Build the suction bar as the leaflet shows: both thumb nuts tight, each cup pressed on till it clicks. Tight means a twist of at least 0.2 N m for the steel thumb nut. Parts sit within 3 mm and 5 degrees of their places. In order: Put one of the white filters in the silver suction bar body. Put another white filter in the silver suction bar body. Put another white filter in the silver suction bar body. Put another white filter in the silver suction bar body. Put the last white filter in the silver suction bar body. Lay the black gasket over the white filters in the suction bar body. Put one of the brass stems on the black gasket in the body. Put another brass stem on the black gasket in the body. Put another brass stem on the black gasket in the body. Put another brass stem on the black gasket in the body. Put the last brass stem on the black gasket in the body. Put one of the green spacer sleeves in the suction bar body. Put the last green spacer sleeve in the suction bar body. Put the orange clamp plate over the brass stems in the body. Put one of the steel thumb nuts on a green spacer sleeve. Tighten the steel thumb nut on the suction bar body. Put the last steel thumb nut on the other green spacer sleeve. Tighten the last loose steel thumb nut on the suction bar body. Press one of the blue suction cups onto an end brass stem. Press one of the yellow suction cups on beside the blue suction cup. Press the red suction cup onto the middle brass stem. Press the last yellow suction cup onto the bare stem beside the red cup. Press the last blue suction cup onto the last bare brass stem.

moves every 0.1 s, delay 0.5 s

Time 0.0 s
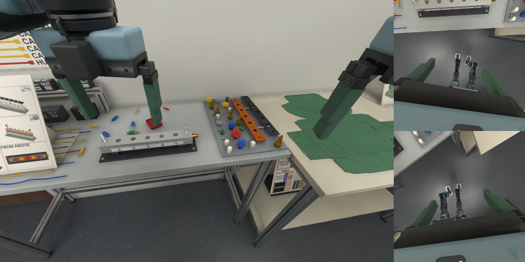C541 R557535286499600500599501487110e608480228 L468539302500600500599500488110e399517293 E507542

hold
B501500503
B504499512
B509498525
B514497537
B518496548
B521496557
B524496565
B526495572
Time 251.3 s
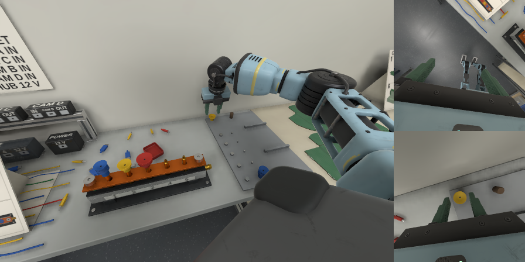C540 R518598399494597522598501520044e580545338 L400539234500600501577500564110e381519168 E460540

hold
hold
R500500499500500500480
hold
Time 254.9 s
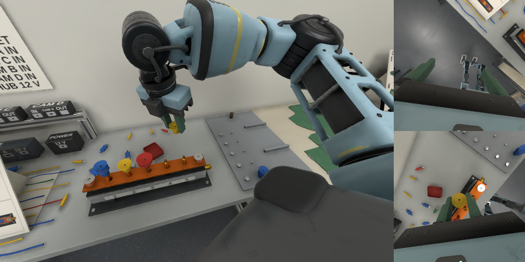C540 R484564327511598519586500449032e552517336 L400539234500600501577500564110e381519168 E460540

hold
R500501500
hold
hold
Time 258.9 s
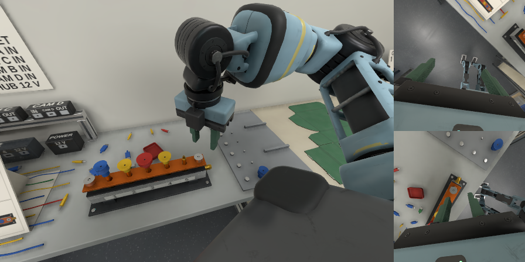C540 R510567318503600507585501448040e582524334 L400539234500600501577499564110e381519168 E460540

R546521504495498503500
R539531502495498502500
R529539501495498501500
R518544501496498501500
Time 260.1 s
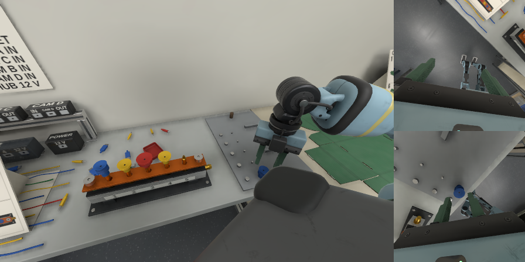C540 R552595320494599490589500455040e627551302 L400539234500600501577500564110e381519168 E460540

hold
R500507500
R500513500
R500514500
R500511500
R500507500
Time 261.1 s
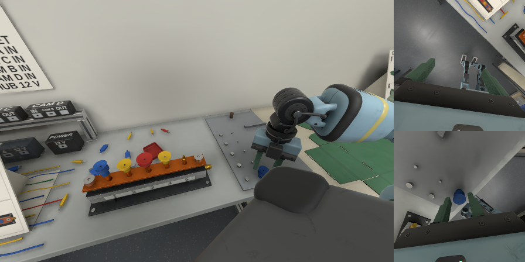C540 R551601320494599489589500455040e628550301 L400539234500600501577500564110e381519168 E460540

hold
R500499500500500500500
hold
R500500500
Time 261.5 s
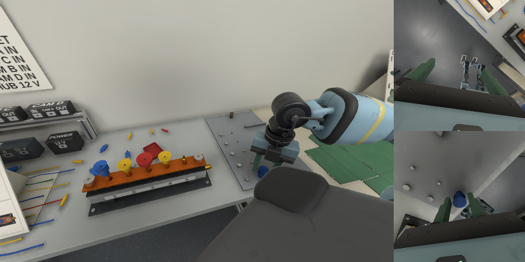C540 R551602320494599490589500455040e628550301 L400539234500600501577500564110e381519168 E460540

R500500500500500500492
hold
hold
R500488502
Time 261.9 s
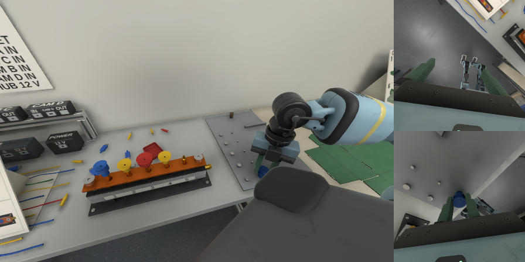C540 R551602320494599490590501456028e628550301 L400539234500600501577500564110e381519168 E460540

R499474504
R499461509
R499455514
R498451516
R496452515
R485458510
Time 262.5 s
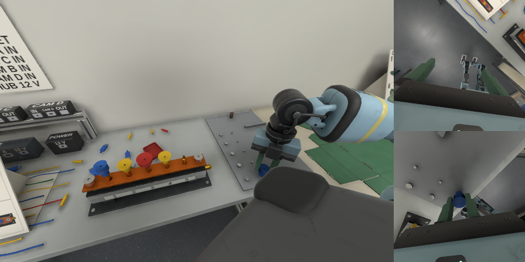C540 R551599321494599490590501456028e628550301 L400539234500600500577500564110e381519168 E460540

R472466504
R459477498
R452487494e463476530
R449493491e461474528
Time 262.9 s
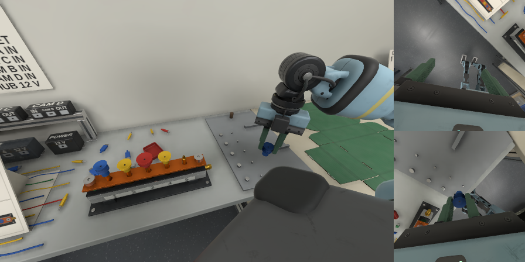C540 R551579326494599490590501456028e625548306 L400539234500600500577500564110e381519168 E460540

R449494490e459476525
R449495489e455479523
R448495490e453479520
R449496491e454481516
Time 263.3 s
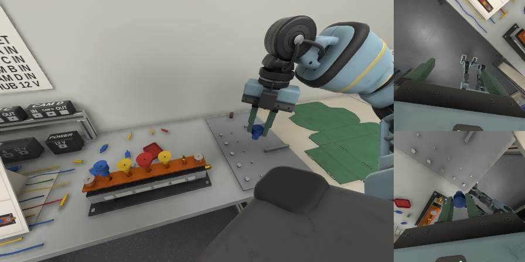C540 R538566327494599489590500456028e614540318 L400539234500600500577500564110e381519168 E460540

R449498490e451483513
R453505491500500500500e455488510
R460512492
R476518495
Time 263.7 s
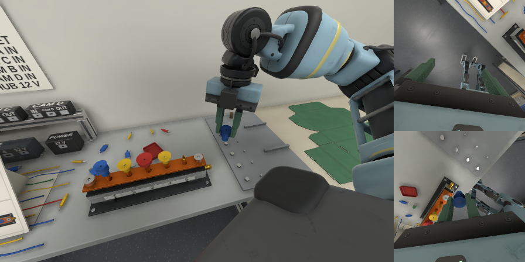C540 R516564323495599489590500456028e596530330 L400539234500600500577500564110e381519168 E460540

R491520498
R500515501
R501508501
hold
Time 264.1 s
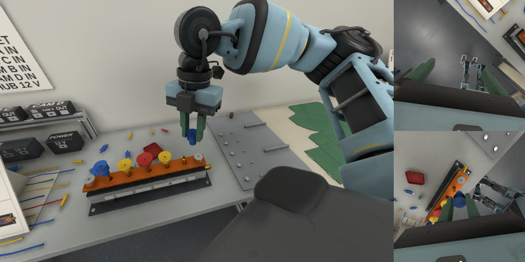C540 R495564319495599489590500456028e575523336 L400539234500600500577500564110e381519168 E460540

hold
hold
hold
hold
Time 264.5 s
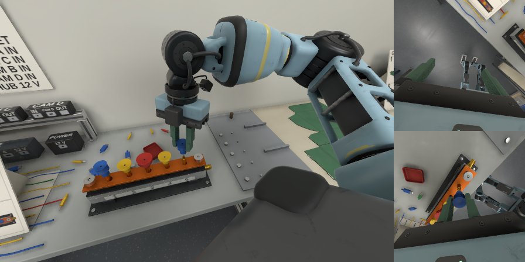C540 R490571318494599489590500456028e569524337 L400539234500600500577500564110e381519168 E460540

R501504499
R501507499
R500508499
R500506500
R500507500
R500508500
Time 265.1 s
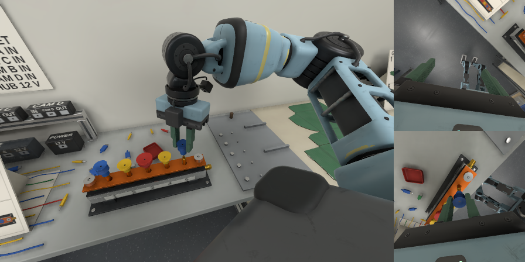C540 R491572318494599489590500456028e569525338 L400539234500600501577500564110e381519168 E460540

R500510499
R501509499
R501507499
hold
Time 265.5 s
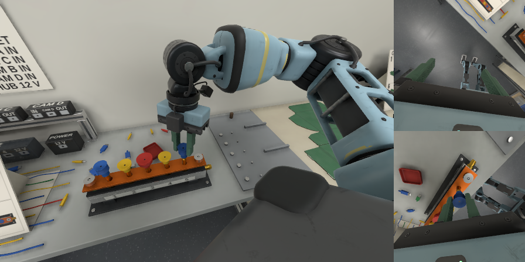C540 R491575318494599489590500456028e569526338 L400539234500600501577500564110e381519168 E460540

hold
R501503499
R501499499
hold
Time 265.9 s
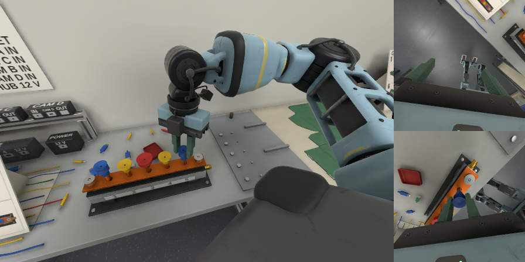C540 R490577318494599490590501456028e570528338 L400539234500600501577500564110e381519168 E460540

hold
hold
R501498499500500499514
R501498499500500499510
hold
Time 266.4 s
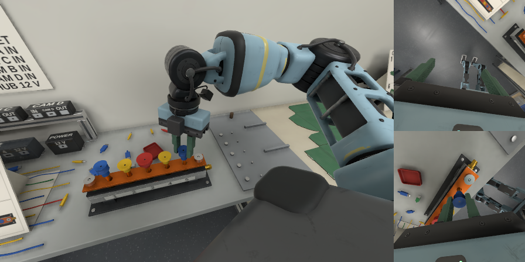C540 R491577318494599489590501456028e570528338 L400539234500600500577500564110e381519168 E460540

hold
R499494500
R500483500e500491498
R499470500e499486497
R498461501e497483496
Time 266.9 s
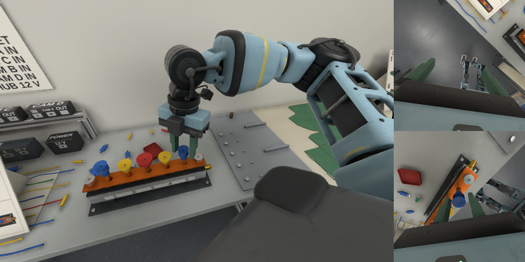C540 R491576318494599489590500456038e569527338 L400539234500600501577500564110e381519168 E460540

R492458501e489479495
R482460501
R475463500
R472467501
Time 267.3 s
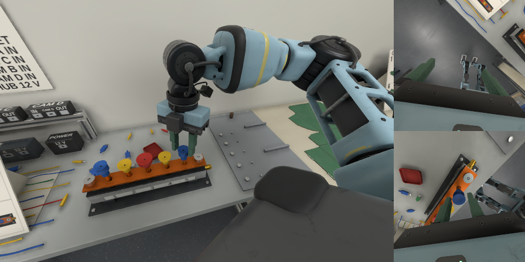C540 R491573318495599489590500456038e569526338 L400539234500600500577500564110e381519168 E460540

R474473501
R479480500
R487486500
R493493501
